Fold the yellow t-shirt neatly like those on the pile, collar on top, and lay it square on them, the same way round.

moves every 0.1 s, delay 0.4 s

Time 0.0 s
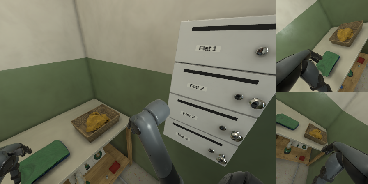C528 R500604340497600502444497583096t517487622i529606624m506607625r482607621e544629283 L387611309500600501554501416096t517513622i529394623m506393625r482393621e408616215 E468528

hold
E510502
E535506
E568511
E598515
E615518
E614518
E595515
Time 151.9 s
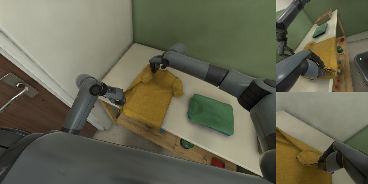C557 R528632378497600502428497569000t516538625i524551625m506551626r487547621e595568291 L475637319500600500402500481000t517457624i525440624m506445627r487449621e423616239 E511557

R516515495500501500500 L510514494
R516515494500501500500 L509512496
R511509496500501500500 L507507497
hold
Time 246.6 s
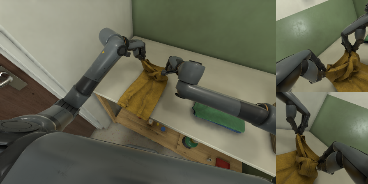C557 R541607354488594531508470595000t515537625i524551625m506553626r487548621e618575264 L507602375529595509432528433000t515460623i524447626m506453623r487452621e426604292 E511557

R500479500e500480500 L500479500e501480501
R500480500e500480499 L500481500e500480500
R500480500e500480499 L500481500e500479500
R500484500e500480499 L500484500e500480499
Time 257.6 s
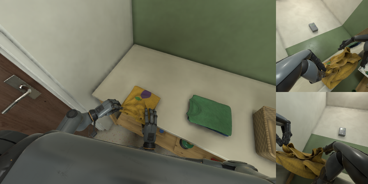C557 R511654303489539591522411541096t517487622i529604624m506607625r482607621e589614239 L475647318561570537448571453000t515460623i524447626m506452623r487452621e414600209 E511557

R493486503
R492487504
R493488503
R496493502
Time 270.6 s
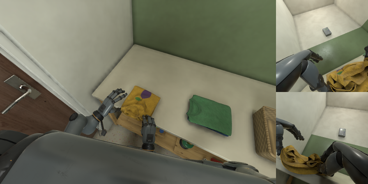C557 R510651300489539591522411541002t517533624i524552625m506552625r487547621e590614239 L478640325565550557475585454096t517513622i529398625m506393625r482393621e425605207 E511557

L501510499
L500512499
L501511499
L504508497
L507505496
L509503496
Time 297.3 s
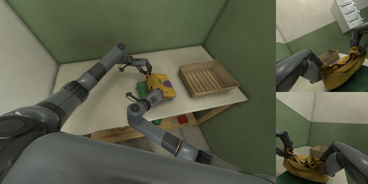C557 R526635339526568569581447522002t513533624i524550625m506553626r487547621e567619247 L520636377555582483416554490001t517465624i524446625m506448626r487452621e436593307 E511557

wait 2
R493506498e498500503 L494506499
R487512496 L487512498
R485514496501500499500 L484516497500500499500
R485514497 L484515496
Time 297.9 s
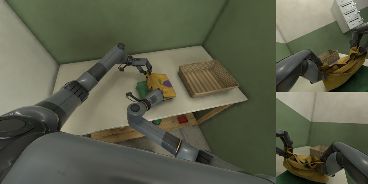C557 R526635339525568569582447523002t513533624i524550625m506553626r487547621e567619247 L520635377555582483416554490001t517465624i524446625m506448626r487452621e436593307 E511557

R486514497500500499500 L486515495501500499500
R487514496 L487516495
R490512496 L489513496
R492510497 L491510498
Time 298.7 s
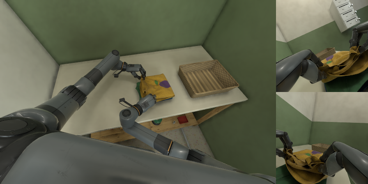C557 R517645336527567569581445522002t513534624i524550625m506553626r487547621e559619248 L511646375556581483417555490001t517465624i524446625m506448626r487452621e433596304 E511557

R493509498500500500500 L493509498
R494509498 L493510498
R496507499t507532487r500495498 L496506499500500500500
R498506500499500500500t507527490i499484493m500489495r500494497
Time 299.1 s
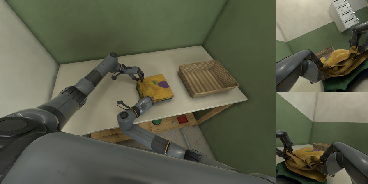C557 R513650335527567570580444522002t513534624i524550625m506553626r487547621e556619248 L507650374557581483418556491001t517465624i524446625m506448626r487452621e434597303 E511557

Rt506522493i499487495m500490496r500495497 L498504500
Rt505517495i499490496m500492496r500495498
R500505500t505512497i499492497m500493497r500497499
R501502501t505514497 L499501500
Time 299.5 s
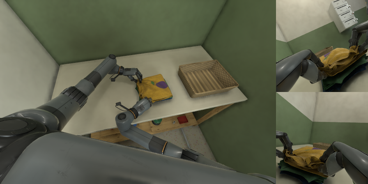C557 R511652335527566570580444522002t513534624i524550625m506554626r487551622e553619248 L505653373558580483418557491001t516465624i524446625m506448626r487452621e434597304 E511557

R501499501t505515496i499490496r500496498 L500498501
R501497501t505516495m500492496 L501497501
R501495501t505517495i499489496 L501496501
R501495500t505518494m500492496 L501497500
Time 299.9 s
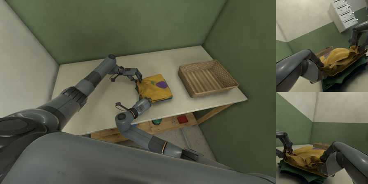C557 R511652335528566570579443522003t513533624i524551625m506554626r487551622e553619248 L504653373558580483418557491001t516465624i524446625m506448626r487452621e434597303 E511557

Rt505519494i499488495m500492496
Rt505520494i499487495 L500499500
Rt505521493m500491496
Rt505522493r500499500
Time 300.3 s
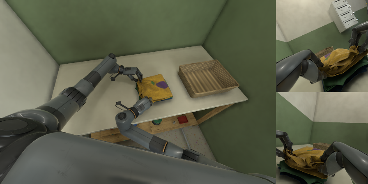C557 R511650335527566570580444522003t513533624i524551625m506554626r487547620e554619248 L505651373557580483418557491001t516465624i524446625m506448626r487452621e433597303 E511557

Rt506523492i499486494
Lt504468486
R499498500t505513496i500498499m500501498r499509502 L499498500t502481493i500507497m500501498r499491501
R497496499t504492500i502518502m500517500r498523503 L498496500t500507500i501485501m500487500r498477502
R497495498t504477500i503532500m500526499r497532501 L497495500t500525500i503469501m500466501r497469501
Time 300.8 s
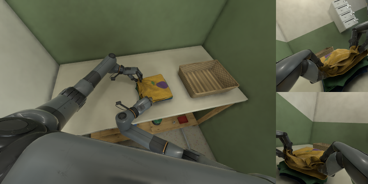C557 R511650335527566570580444522002t513533624i524550625m506553626r487547620e554619248 L505651373557580483418557491001t516465624i524446625m506448626r487452621e433597302 E511557

R497495498t503472500i503531499m500524500r497530499 L496495500t500530499i503474499m500470499
R497495499i502520498m500513499 L497495500m500481498r499488498
R497495498t500491499m500509499r499509499 L497496500t500510499i501493498m500494498r499491498
R495497496 L493497500e493497500
R492499495t500501500 L490498500
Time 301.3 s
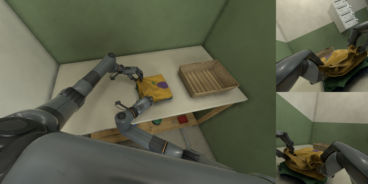C557 R511648334527566570580444522022t516528624i525565627m506567626r486566623e554619248 L504649373557580483418556491018t517470624i525434626m506435626r486433623e432597302 E511557

R490499495e496498504 L488498500t500499500
R490499495 L488499500
R491496493e499498508 L488496501
R491493491e502497511 L487493500
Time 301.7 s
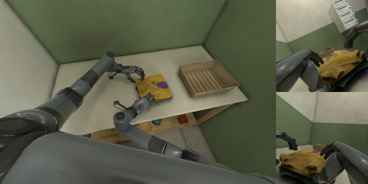C557 R509647333527566570580444522059t517508624i527585625m506582625r484584621e553619247 L503648373557580483418556491060t516492623i527417625m506416624r484418621e430597302 E511557

R492491491e502497511 L487491500
R493490491e501498508 L487490500
R495487488 L487485499
R497484486e500503491 L487481498
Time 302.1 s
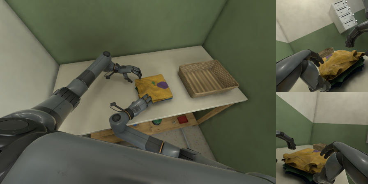C557 R505646330527566570580444522060t517509624i527585625m506585625r484585621e552618249 L497647373557580483418556491060t516492623i527415624m506415625r484415621e427596301 E511557

R497482484e497504484 L487479498
R497480484e495504482 L487479498
R498480484e495504482 L487479498
R498482486e495504484 L488481499
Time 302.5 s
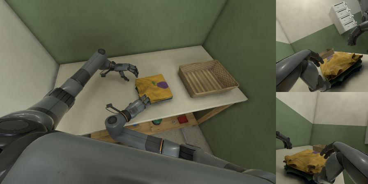C557 R502641326527566570580444522060t517509624i527585625m506585625r484585621e553618252 L491642373557580483418556491060t516492623i527415624m506415625r484415621e422595299 E511557

R499490492 L493489499
R500497498 L498496499
hold
L500500501
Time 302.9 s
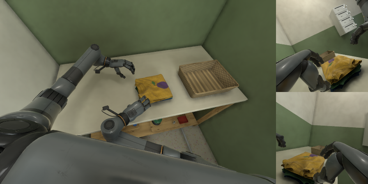C557 R501633319527567569580444523060t517509624i527585625m506585625r484585621e552620245 L485633372557580483418556491060t516492623i527415624m506415625r484415621e415593297 E511557

hold
R500496499e499496499 L500496500e500495500
R500489499e499489499 L500489500e499489500
R500482500e499483500 L500482500e499483500
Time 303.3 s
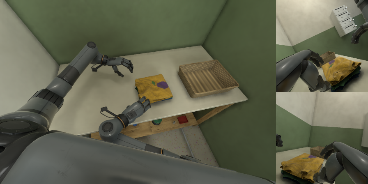C557 R500630317527566570580444522060t517509624i527585625m506585625r484585621e551620243 L483629372557580483418556491060t516492623i527415624m506415625r484415621e413592296 E511557

R500477500e499480501 L501477499e499480499
R500475500e500479501 L501475499e498479499
R500477500e500479501 L500477500e499479499
R500479500e500480500 L500480500e500480500
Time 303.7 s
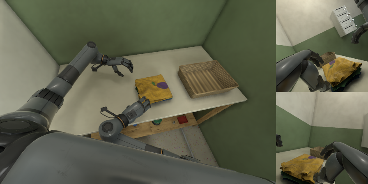C557 R500630317527566570580444522060t517509624i527585625m506585625r484585621e551620242 L483629372557580483418557491060t516492623i527415624m506415625r484415621e413592297 E511557

R500481500e500480500 L500480500e500480500
R500481500e500480500 L500481500e500480500
R501480500e500480500 L500480500e500480500
R501480499e500480500 L500480500e500481500
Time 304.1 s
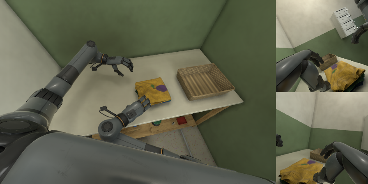C557 R500628317527566570580444522060t517509624i527585625m506585625r484585621e551620243 L483628372557580483418556491060t516492623i527415624m506415625r484415621e413592297 E511557

R500481499e500480500 L500480500e500481500
R500482500e499480500 L500482500e500481500
R500485500e499480499 L500485500e501481500
R500491500e499485499 L501491500e502486500
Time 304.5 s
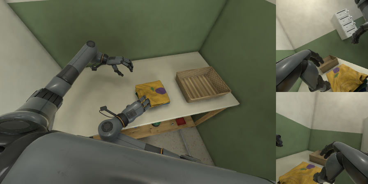C557 R500628317527566570580444522060t517509624i527585625m506585625r484585621e551619243 L483628372557580483418556491060t516492623i527415624m506415625r484415621e413591297 E511557

hold
L500500500
hold
hold
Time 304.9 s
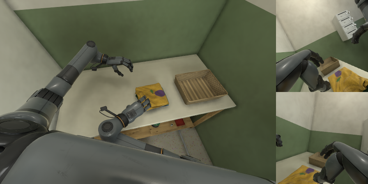C557 R500629317527566570580444522060t517509624i527585625m506585625r484585621e551620243 L483629372557580483418556491060t516492623i527415624m506415625r484415621e413592297 E511557

hold
hold
hold
hold
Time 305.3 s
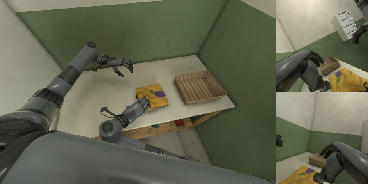C557 R500630317527566570580444522060t517509624i527585625m506585625r484585621e551620242 L483630372557580483418556491060t516492623i527415624m506415625r484415621e413592297 E511557

hold
hold
hold
hold
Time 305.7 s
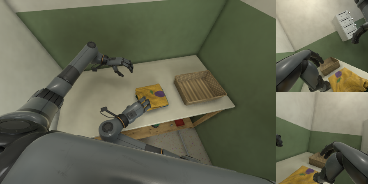C557 R500630317527566570580444522060t517509624i527585625m506585625r484585621e551620243 L483629372557580483418556491060t516492623i527415624m506415625r484415621e413592297 E511557

hold
hold
hold
hold
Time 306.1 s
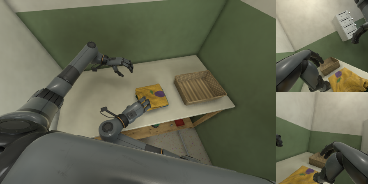C557 R500630317527566570580444522060t517509624i527585625m506585625r484585621e551620242 L483630372557580483418556491060t516492623i527415624m506415625r484415621e413592297 E511557

done
